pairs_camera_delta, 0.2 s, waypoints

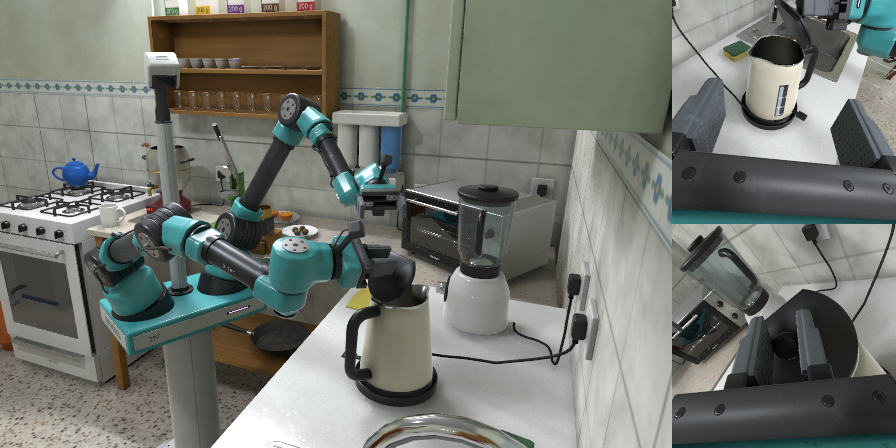R 98 71 976, 94 -1 34, 26 66 -71, 23. L 117 -36 1249, 6 46 -89, -100 2 -6, 94. Camera 667, 1 -95 -31

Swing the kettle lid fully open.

R: position x=-23 y=+4 z=-17 rotation rx=+8.6 ry=-2.4 rz=-8.7 grip=-2 | L: position x=+0 y=+0 z=+0
